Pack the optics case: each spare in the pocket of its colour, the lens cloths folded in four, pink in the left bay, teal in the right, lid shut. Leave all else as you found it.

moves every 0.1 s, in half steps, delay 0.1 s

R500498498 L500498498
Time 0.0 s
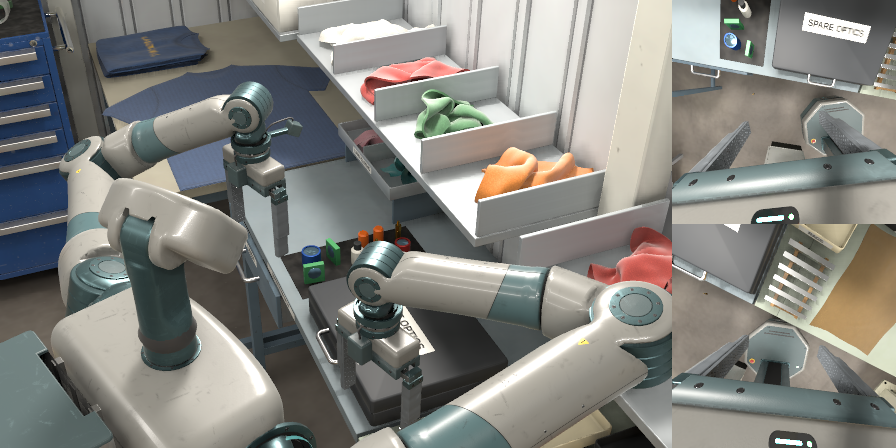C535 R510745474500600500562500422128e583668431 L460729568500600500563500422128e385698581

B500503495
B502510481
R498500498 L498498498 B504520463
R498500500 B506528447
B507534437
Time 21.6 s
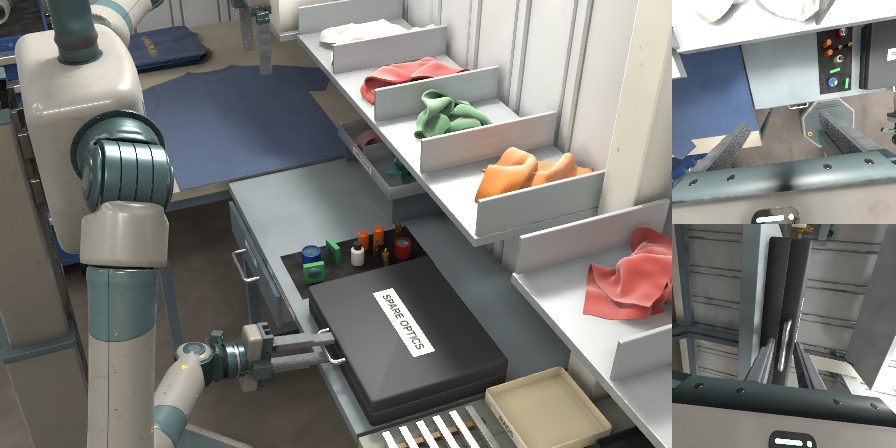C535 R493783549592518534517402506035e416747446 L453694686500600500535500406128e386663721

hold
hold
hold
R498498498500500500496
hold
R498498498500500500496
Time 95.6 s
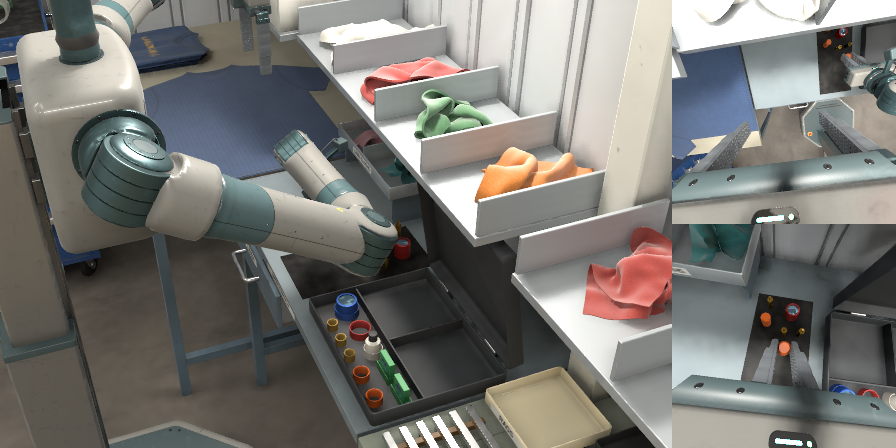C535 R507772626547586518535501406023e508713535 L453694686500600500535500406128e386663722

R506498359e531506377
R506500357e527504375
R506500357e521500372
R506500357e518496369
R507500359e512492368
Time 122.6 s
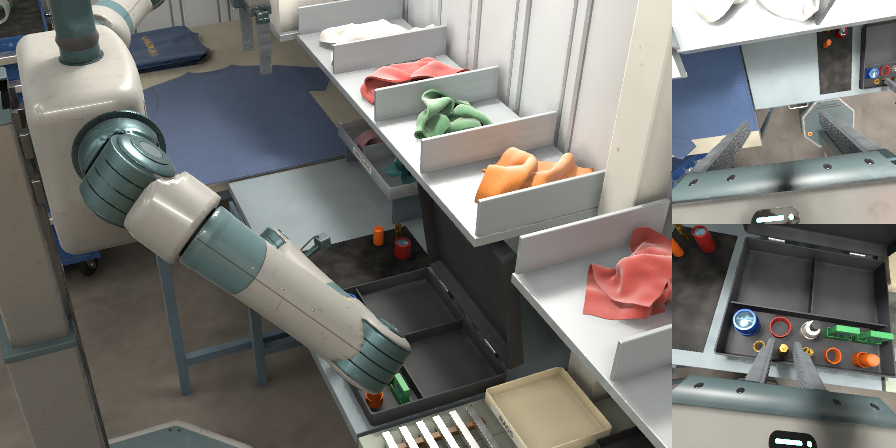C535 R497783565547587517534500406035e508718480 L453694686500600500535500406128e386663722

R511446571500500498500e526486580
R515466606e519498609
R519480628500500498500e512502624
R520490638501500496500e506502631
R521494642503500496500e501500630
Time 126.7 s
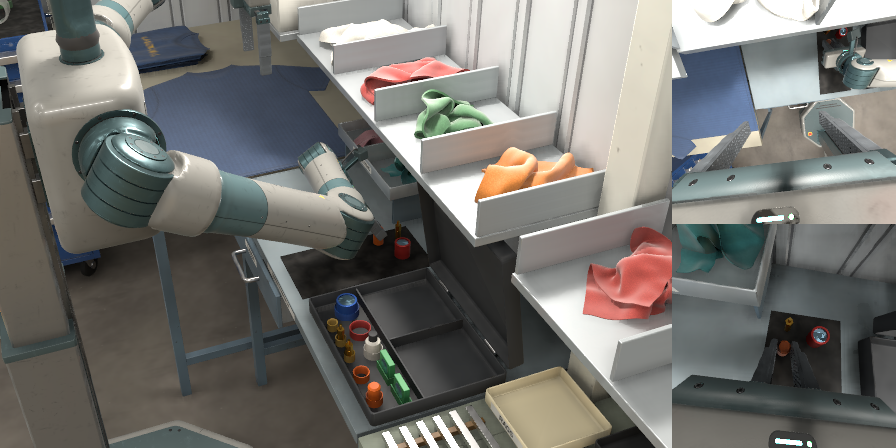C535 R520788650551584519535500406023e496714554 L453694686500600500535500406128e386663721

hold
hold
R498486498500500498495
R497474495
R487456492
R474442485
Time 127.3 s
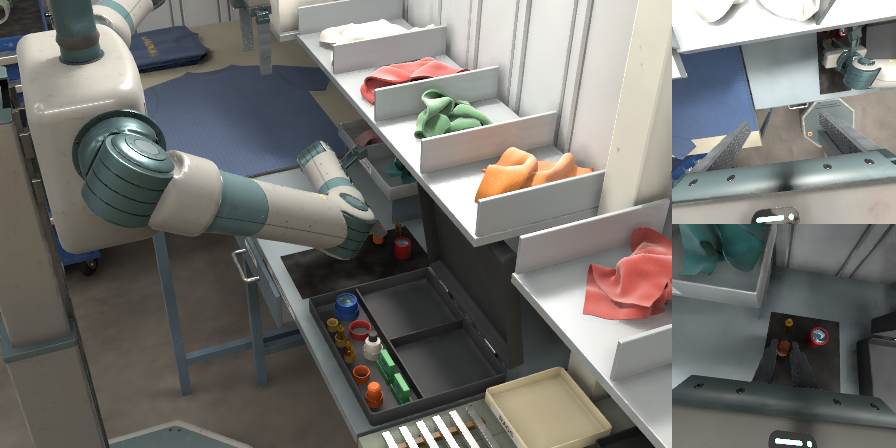C535 R520786649552584519535500406023e497713553 L453694686500600500535500406128e386663721

R454436475e518484489
R437436464e519488485
R431444443e522494469
R437454421e525504452
R456468394e532510427
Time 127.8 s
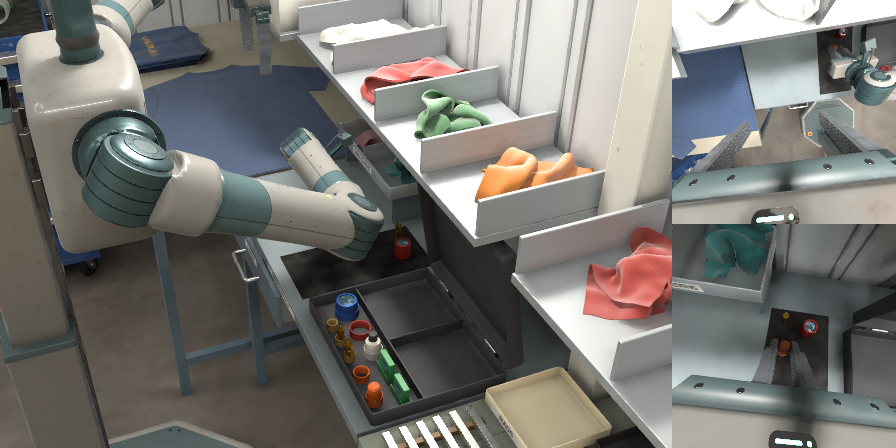C535 R510774642552583520535501406023e502712548 L453694686500600500535500406128e386663721

R475482371e538512405
R489490358e541512389
R496496353e538510381
R498498353e534508378
R498500355e529506377
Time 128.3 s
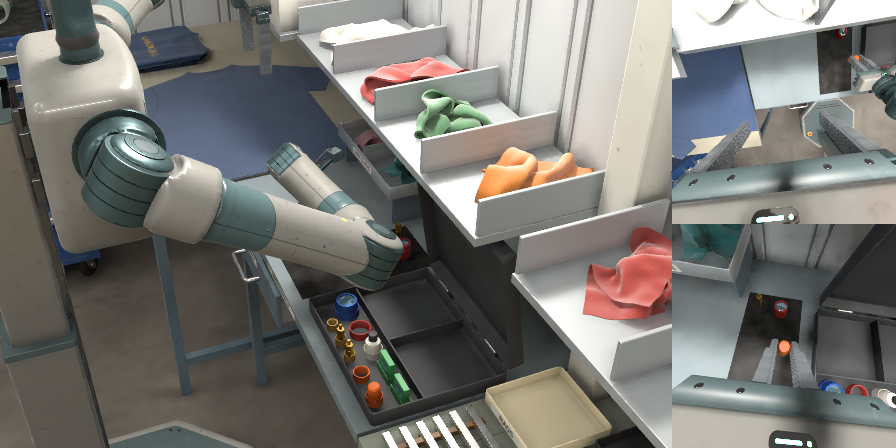C535 R507772617552583520535501406023e509714527 L453694685500600500535500406128e386663721

R498500355e523504374
R498500355e519500371
R500500354e514496368
R498500353e510492366
R498502353e503488360
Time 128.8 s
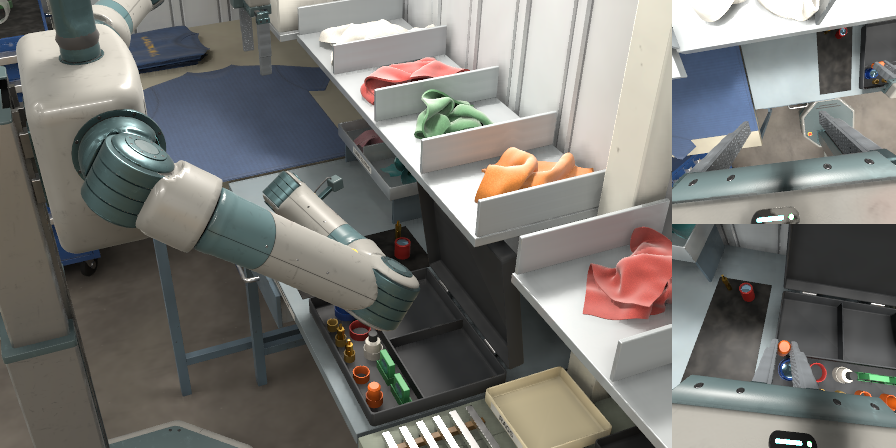C535 R507772590552583520535501406023e513714502 L453694686500600500535500406128e386663721

R498502353e498484357
R498500353e492478356
R498498353e486472353
R500498356e480464352
R500500358e472458351
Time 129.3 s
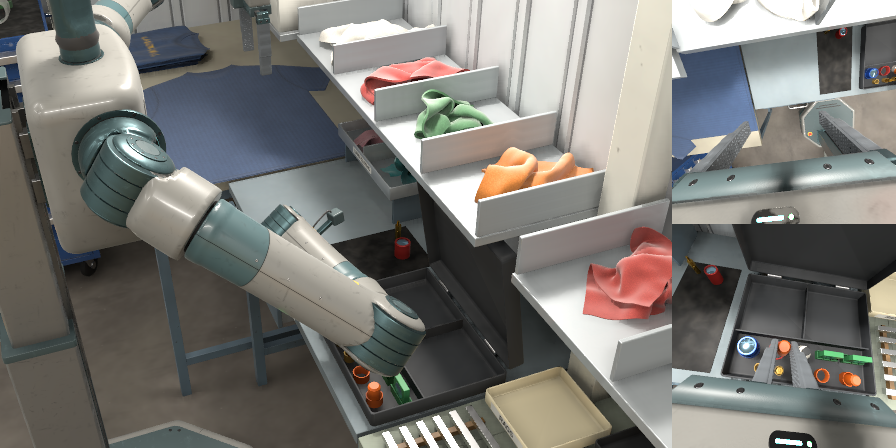C535 R507772562552583520535501406023e511710474 L453694686500600500535500406128e385663722

R500506364
R498514376
R498532408
R500544443
R499548473
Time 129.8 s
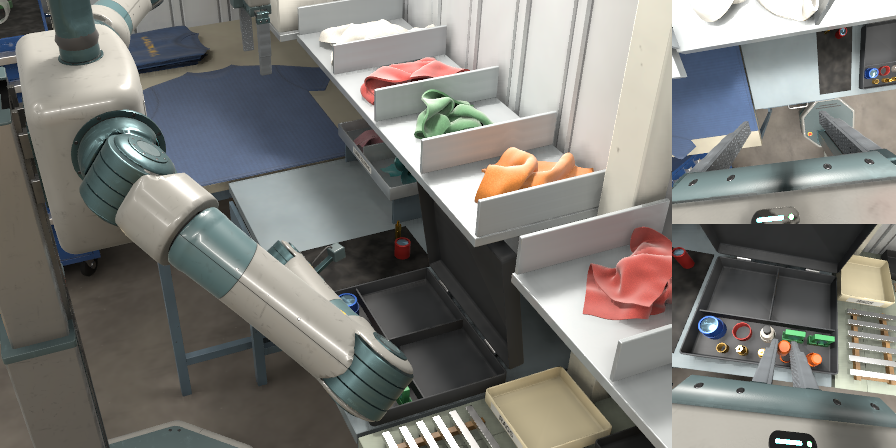C535 R507776541552583519535500406023e504704451 L453694685500600500535500406128e385663722

R500540490e491508494
R499526496
hold
hold
hold
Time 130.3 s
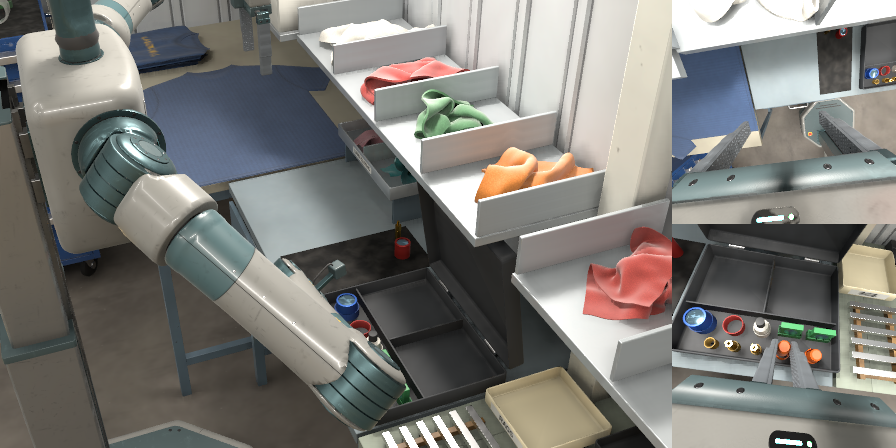C535 R507781540552583519535500406023e502706450 L453694685500600500535500406128e385663722

hold
R498502500
R498506500
R498512500
R498518500
R500522498
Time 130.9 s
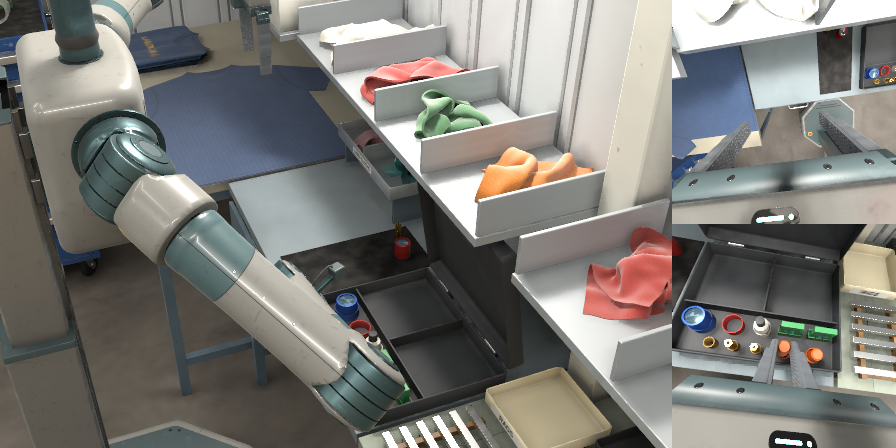C535 R507783540552584519535500406023e502707451 L453694685500600500535500406128e385663722

R500524498
R498520498
R498518500
hold
hold
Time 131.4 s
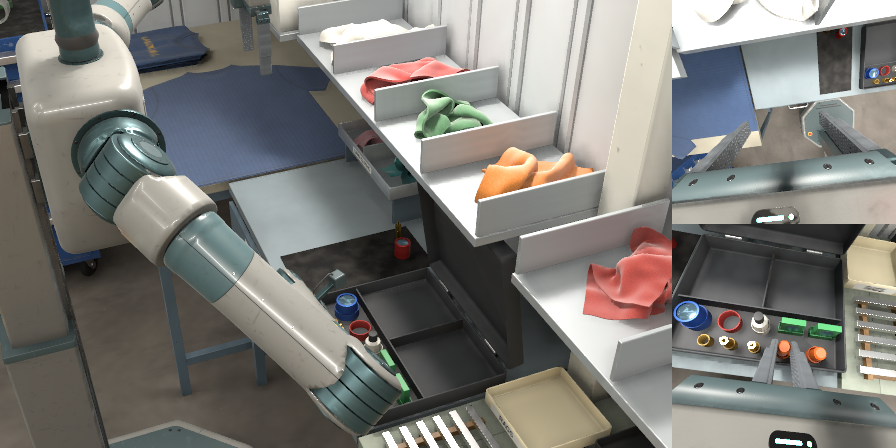C535 R507787540552583519535500406023e501708451 L453694685500600500535500406128e385663721

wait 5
R500500500
hold
hold
hold
R500498500502500500514
R500498500502500500511
hold
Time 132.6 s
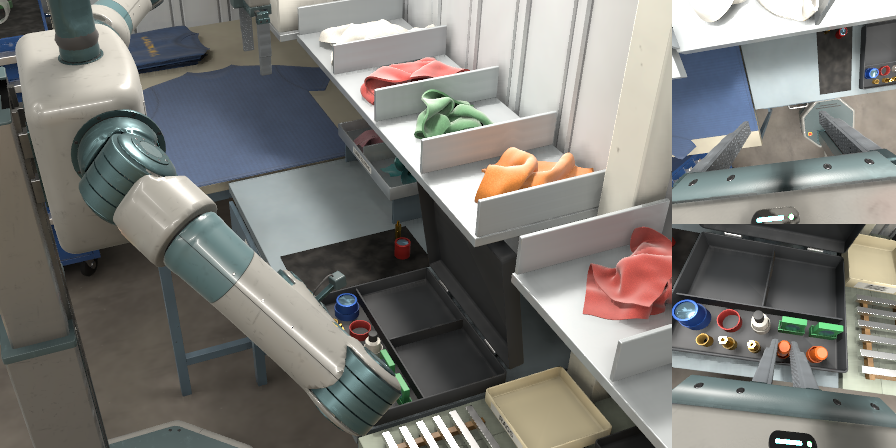C535 R507787540551584519535501406035e501708451 L453694685500600500535500406128e385663721

R498500500500500500500
hold
hold
R498498498
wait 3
R498486498500500500513
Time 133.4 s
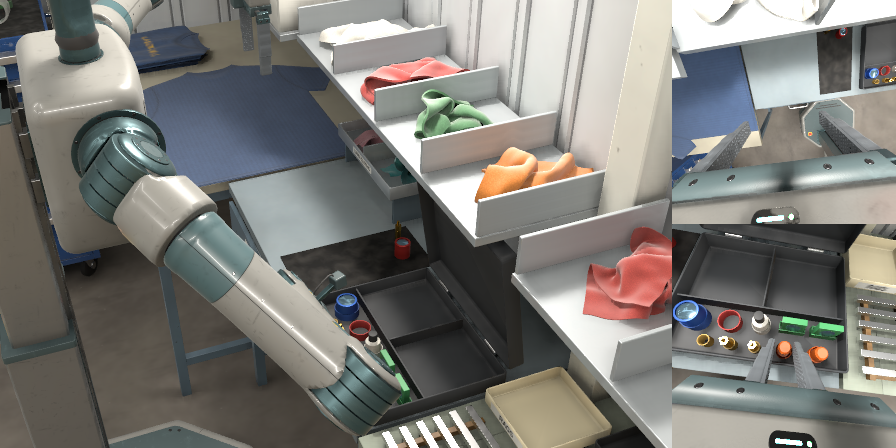C535 R507787540551584519535500406034e501708451 L453694685500600500535500406128e385663722

R498470500
R500448500e516478501
R501432508e523474508
R502432535e534486539
R504442570e541504577
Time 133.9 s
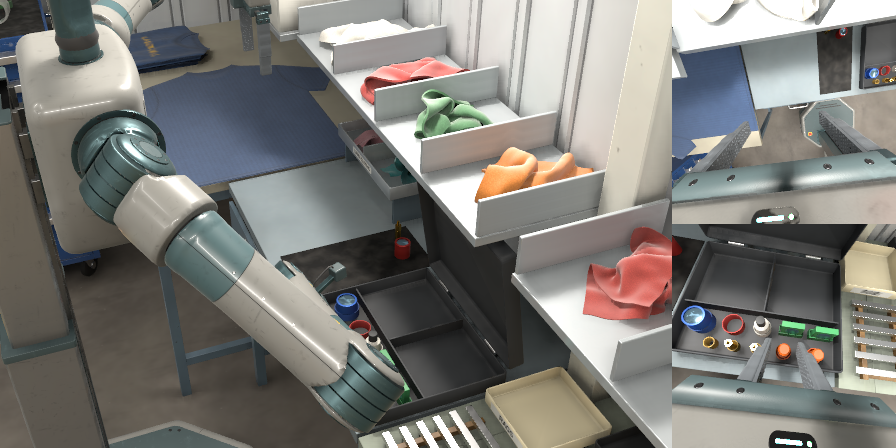C535 R507780541551584519535501406047e503705452 L453694685500600500535500406128e386663721

R506462603500500498500e544522614
R510480626e542530636
R512490636e537532645
R511494640e528530647
R511496640500500498500e522526644
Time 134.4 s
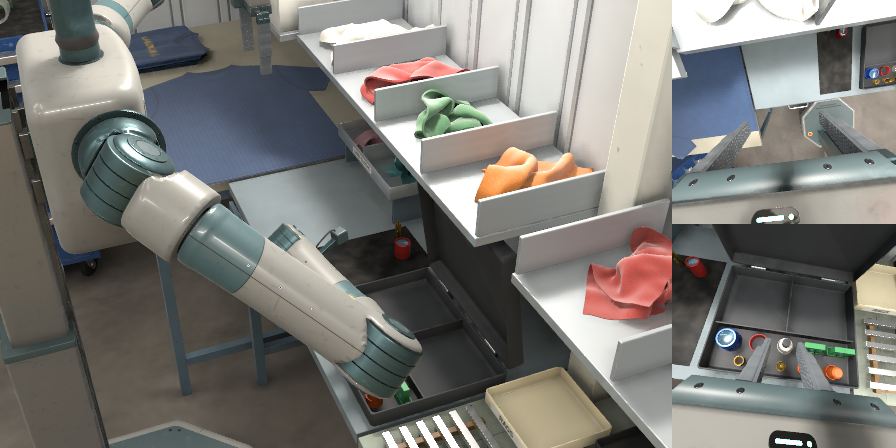C535 R509774562552583519535500406047e511710476 L453694686500600500535500406128e386663722

R511496640e515520641
R511496638502500498500e509514638
R511496638502500498500e504510633
R511498638502500498500e498508632
R513498641e492504631
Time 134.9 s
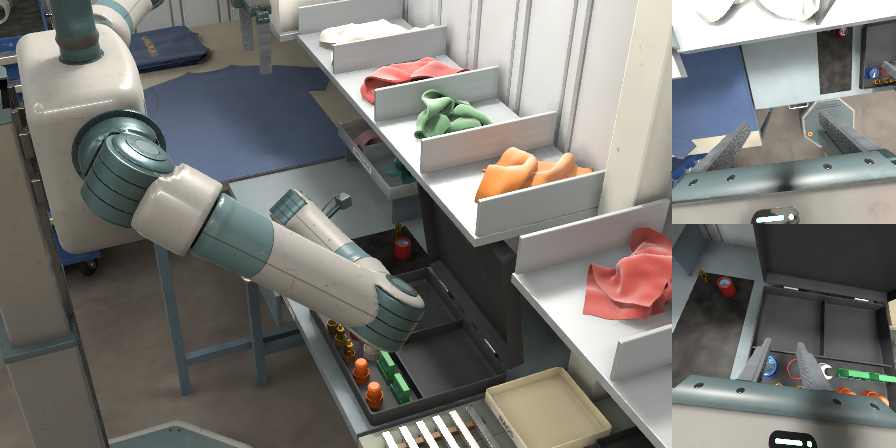C535 R512774589553583519534500406047e513713502 L453694686500600500535500406128e386663722

R513496641502500498500e487500628
R513496641e483496627
R513498639e478494622
R518500633502498498500e474492617
R533506618e478490600
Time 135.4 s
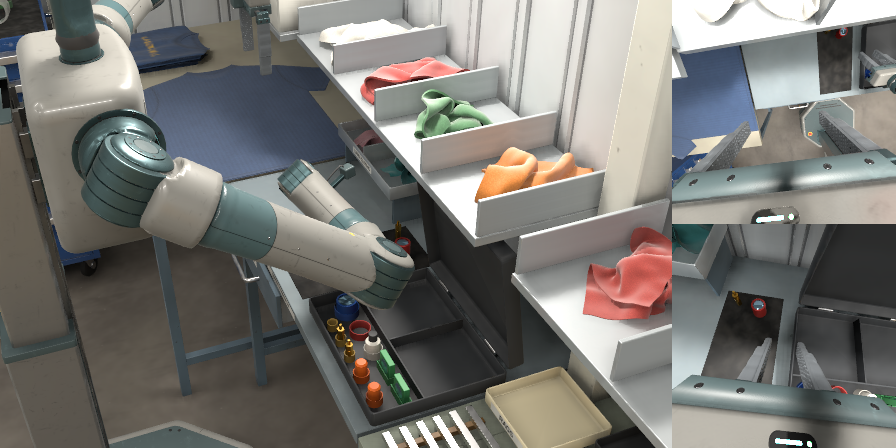C535 R515774616553582519534500406047e510713527 L453694686500600500535500406128e386663721

R547514600e481488580
R561520576502500498500e485488558
R569522557
R564520540
R554516526
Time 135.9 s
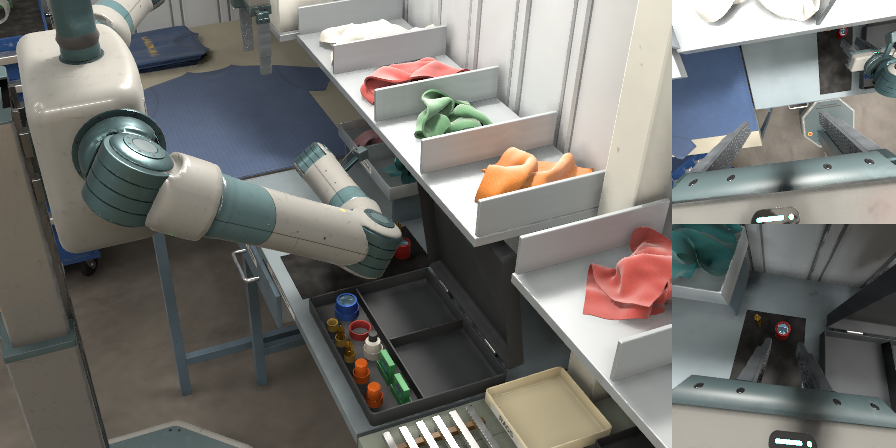C535 R524778634554582519534500406047e507711539 L453694686500600500535500406128e386663721

R534510514
hold
hold
hold
R500498498
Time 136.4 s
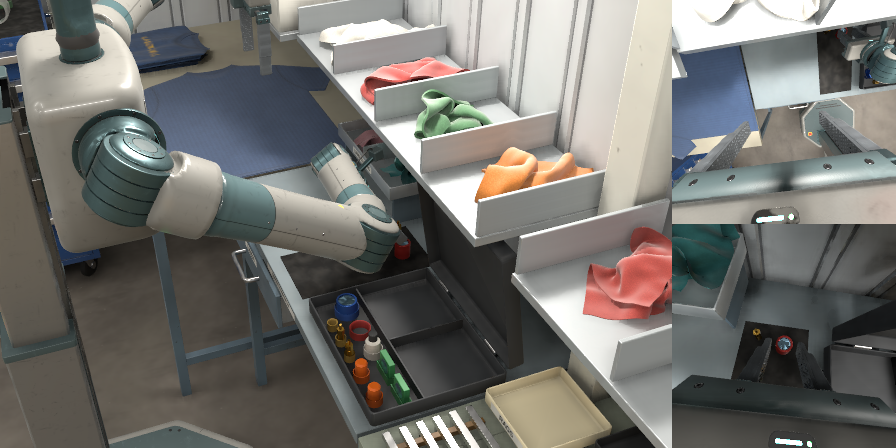C535 R530780636554582520534500406047e507711540 L453694686500600500535500406128e386663721

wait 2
R502504498
R506510499
R510520502
R514526503
R514532503
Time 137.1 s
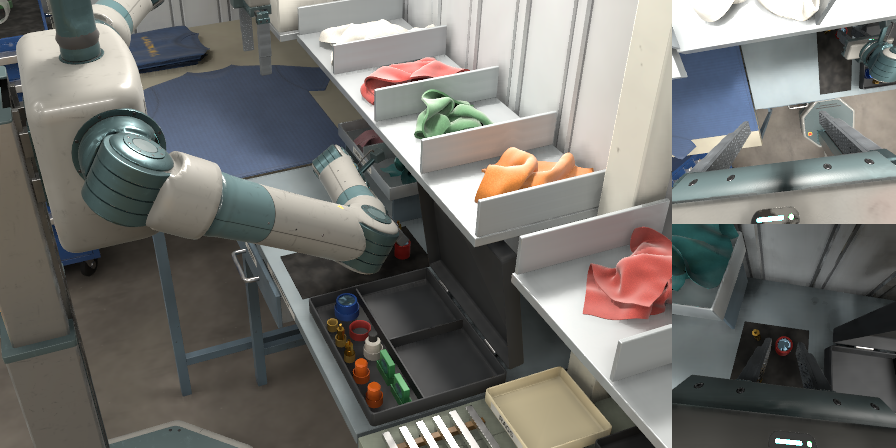C535 R531782637554582520534500406047e506712540 L453694686500600500535500406128e386663721

R512532502
R508528501
R504522501
hold
R500506498
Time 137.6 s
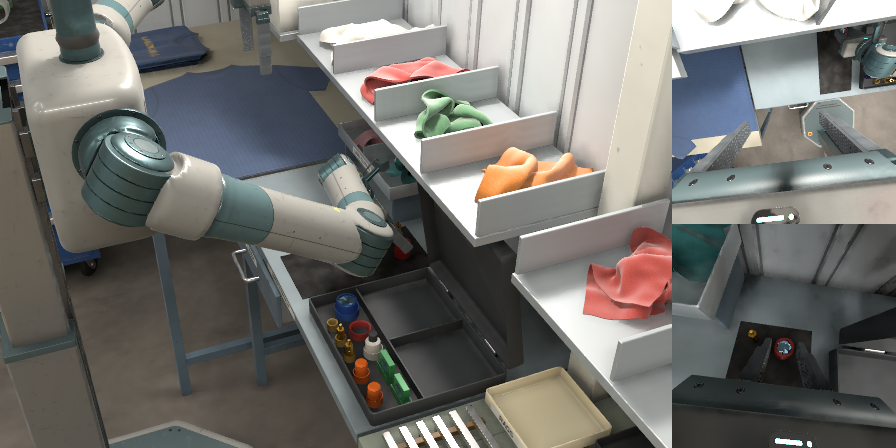C535 R533788638554582520534500406047e504714541 L453694686500600500535500406128e386663721

hold
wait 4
R498496498
Re503492505
hold
hold
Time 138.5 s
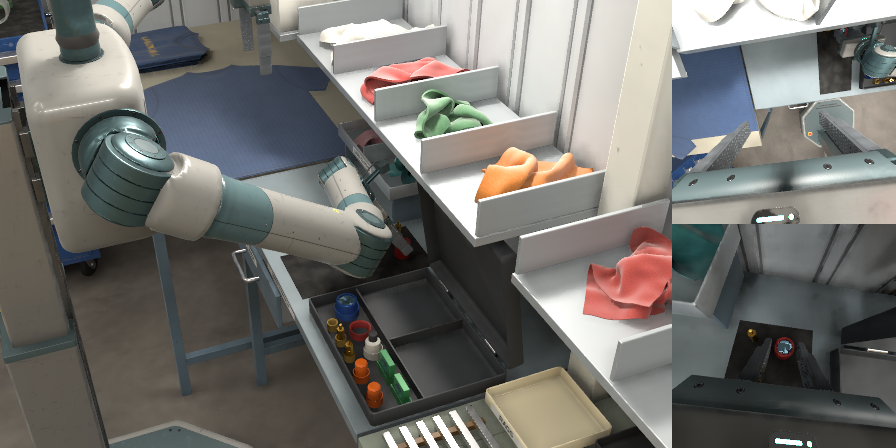C535 R533788638554582520534500406047e504713541 L453694686500600500535500406128e386663722

hold
hold
R499498496500500500495
hold
hold
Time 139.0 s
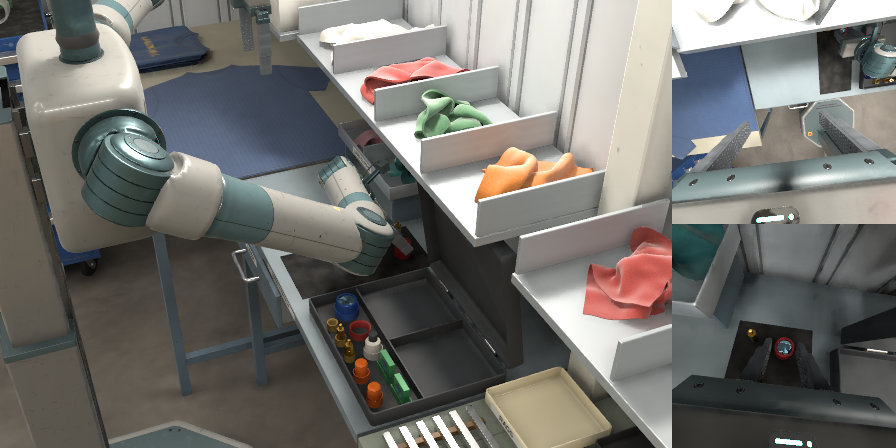C535 R534788637554582520534500406042e504713541 L453694686500600500535500406128e386663722

R498498498500500500495
hold
R498498498500500500495
hold
hold
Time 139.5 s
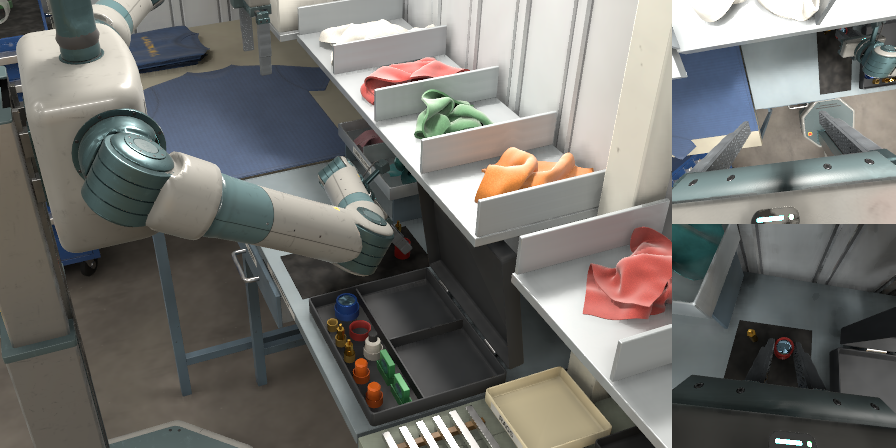C535 R534788637554582520534500406035e504713541 L453694686500600500535500406128e386663722

hold
R498498498500500500495
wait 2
R498488498
R496476497
R487458494
R474446487
R451444477
R433446467e513494482
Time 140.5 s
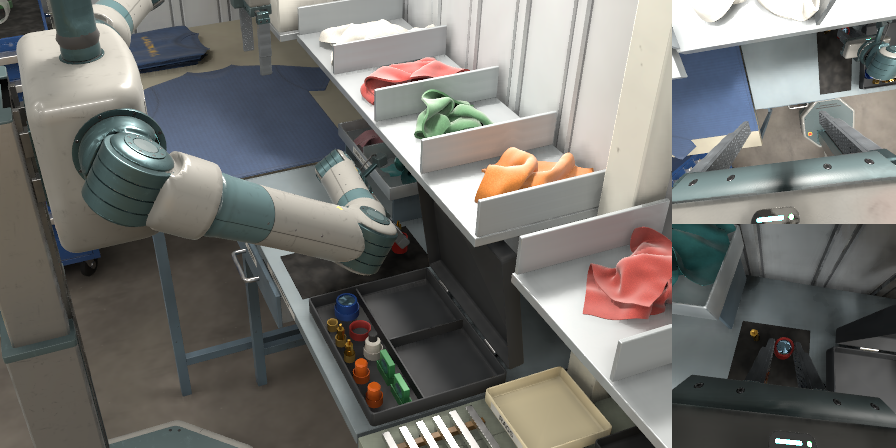C535 R530781636554582520534501406035e506712540 L453694686500600500535500406128e386663721

R420452459e509500481
R415456454e508502481
R420462439e508506467
R430468418e511510451
R448478393e518510426
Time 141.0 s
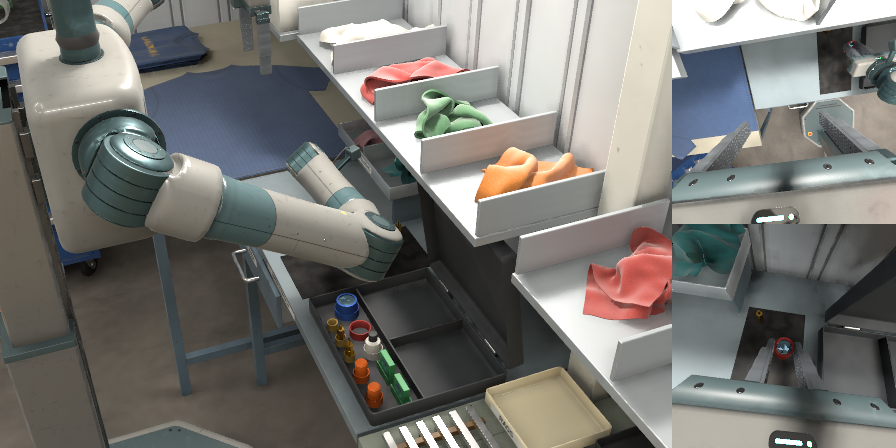C535 R515773627554582520535501406035e508712534 L453694686500600500535500406128e386663721

R466488376e521510406
R480494366e522508392
R485498361e519508384
R487500359e516504381
R487500359e512500376
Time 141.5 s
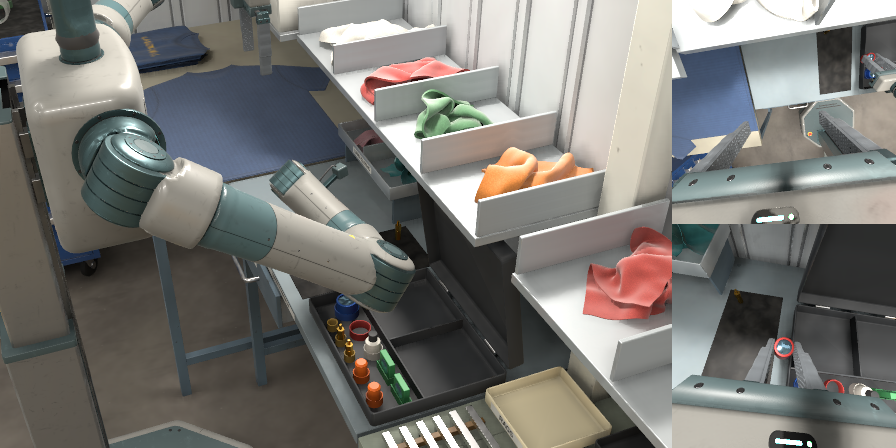C535 R510772603554582521535501406035e512714513 L453694685500600500535500406128e386663721

R489500360e509496376
R489502360e503494372
R490508368e498494378
R489518382e490496388
R491532415e486504418
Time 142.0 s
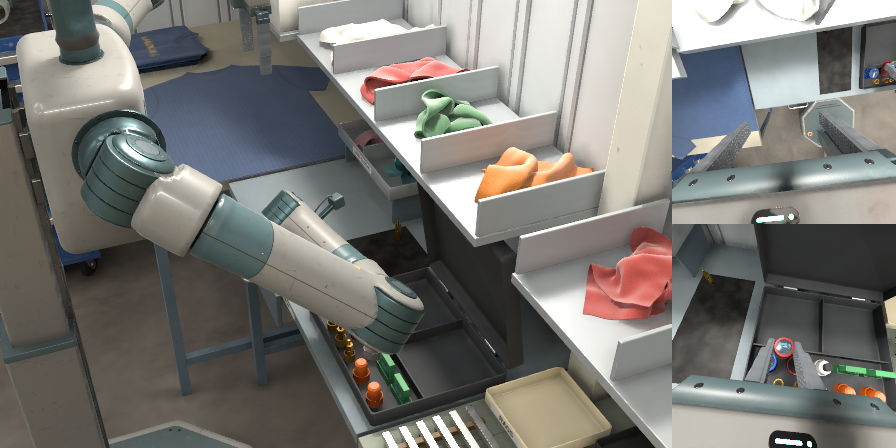C535 R508773577554582520535501406035e512713489 L453694685500600500535500406128e386663722

R493544450e485510450
R496546477
R498540491
hold
R498512498
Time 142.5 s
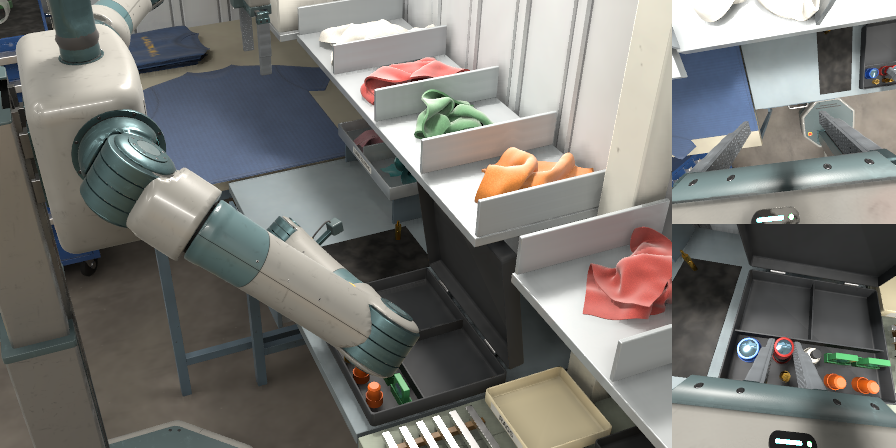C535 R508781571554582520534500406035e510716483 L453694686500600500535500406128e385663721

hold
hold
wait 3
R496502497
R494504497
R494512497
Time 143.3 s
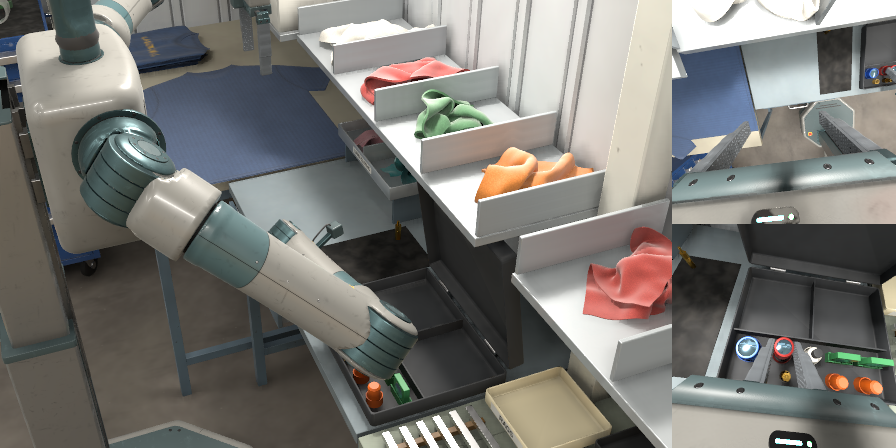C535 R508782571554582520534500406035e509716483 L453694686500600500535500406128e385663721

R494516497
R496522497
R498524500
R498520500
R498516500
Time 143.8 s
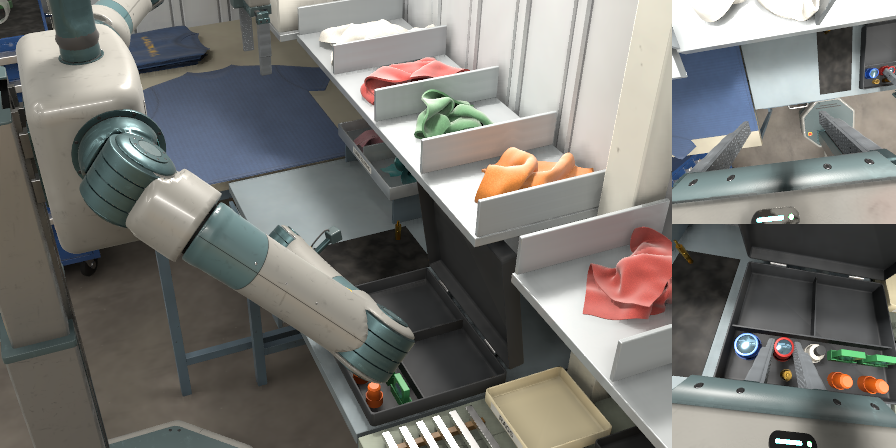C535 R507786571554582520534500406035e508718483 L453694686500600500535500406128e385663721

R498510498
hold
hold
hold
hold
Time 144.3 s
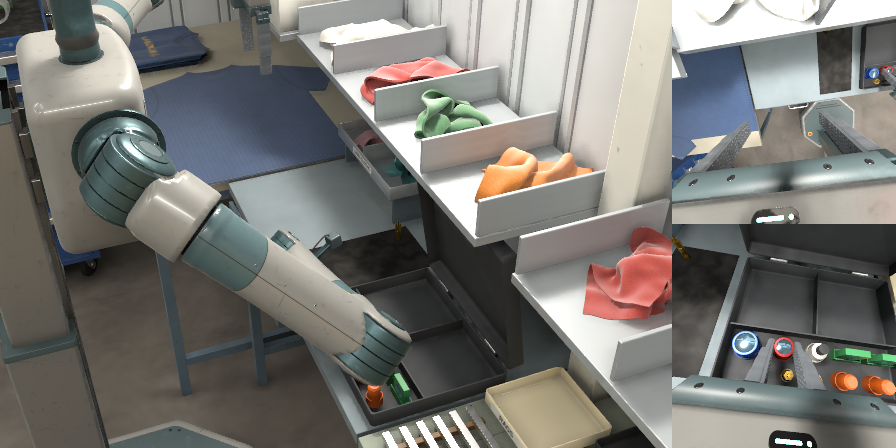C535 R507788571554582520534500406035e507719483 L453694686500600500535500406128e385663721

R498498498500500500515
R498498498500500500511
hold
hold
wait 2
R500486498502500500480e508490501
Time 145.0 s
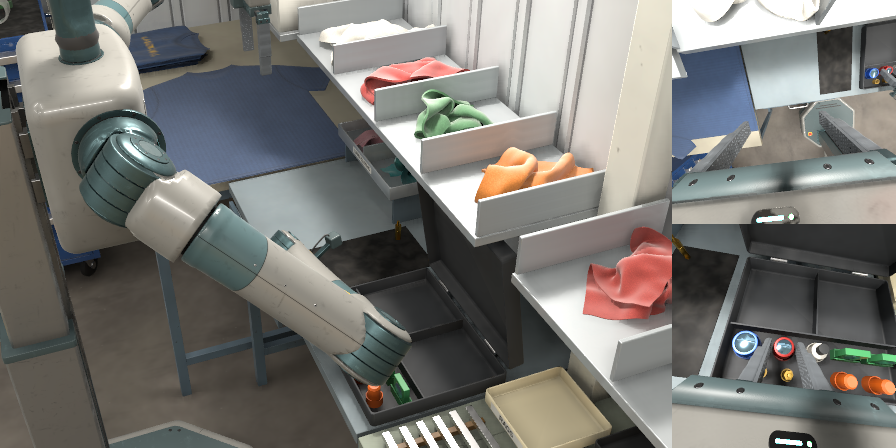C535 R507787571554582520534500406046e507719483 L453694686500600500535500406128e385663721

R500470498e512484502
R500446500e519476506
R499430506e520474514
R500430535e523478543
R502442567e519488575
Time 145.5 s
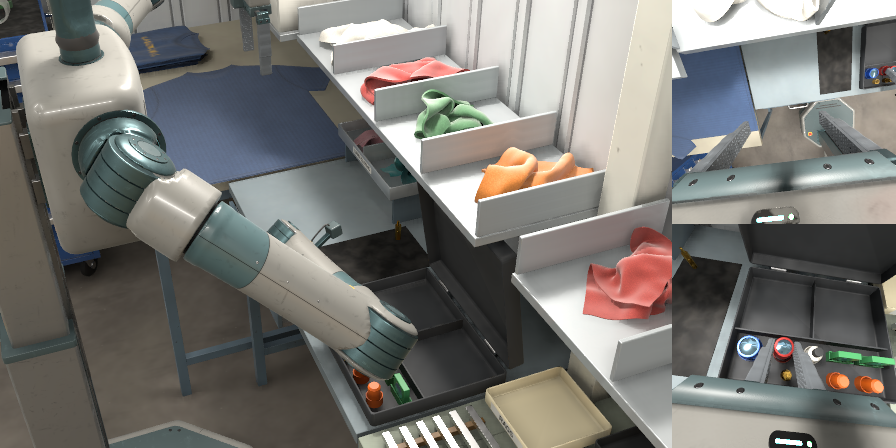C535 R507779572554582520534501406034e510715484 L453694686500600500535500406128e386663721

R504464600498500498500e515498606
R506480621e506506623
R504490633500500498500e498506632
R503494639e492506631
R505494641e486502630
